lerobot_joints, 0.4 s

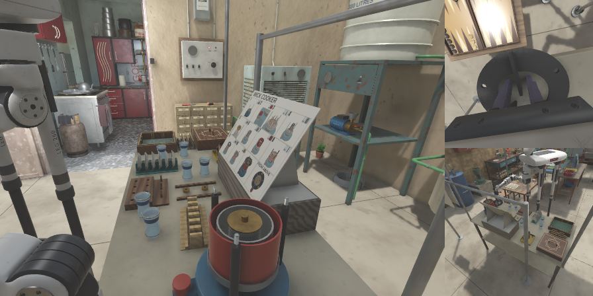R joints 85 82 -103 103 -100 79 -12, 647 -267 15, 0 0 -100, -53 85 0, 30. Torso joints 687. Base. Camera 885 -407 471, -24 91 -35, 97 26 2
{"j1.pos": 85.2, "j2.pos": 82.5, "j3.pos": -103.0, "j4.pos": 102.9, "j5.pos": -100.2, "j6.pos": 79.4, "j7.pos": -12.3, "grip.pos": 28, "t1.pos": 686.9, "forward.pos": 0.0, "left.pos": 0.0, "turn_left.pos": 0.0}

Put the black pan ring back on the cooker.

{"j1.pos": 85.2, "j2.pos": 82.4, "j3.pos": -103.1, "j4.pos": 102.8, "j5.pos": -100.2, "j6.pos": 79.3, "j7.pos": -12.3, "grip.pos": 0, "t1.pos": 686.9, "forward.pos": 0.0, "left.pos": 0.1, "turn_left.pos": 0.0}
